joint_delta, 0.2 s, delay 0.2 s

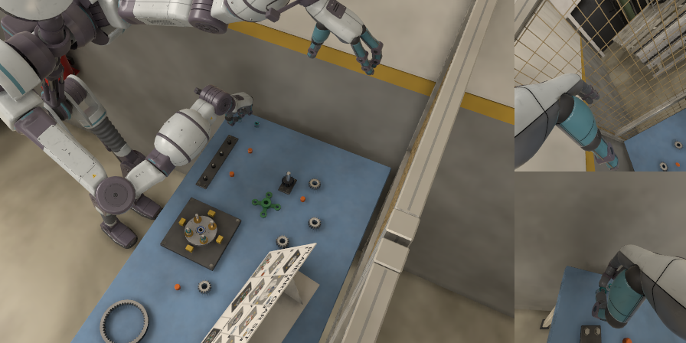R joints 83 7 -78 99 56 -64 9, 548 316 50, 0 2 -100, 23 97 2, 3, tips 24 39 133, 27 72 136, 9 54 81. L joints 127 8 -35 42 22 -100 15, 952 190 669, 7 17 -98, -98 -15 -10, 119, tips 21 14 152, 30 -130 154, 6 -130 154. Torso joints 484. Camera 1253 -597 1458, -31 45 -84, 83 56 -1

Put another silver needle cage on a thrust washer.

R497613529573519496510497t501505499i501494497m500501498
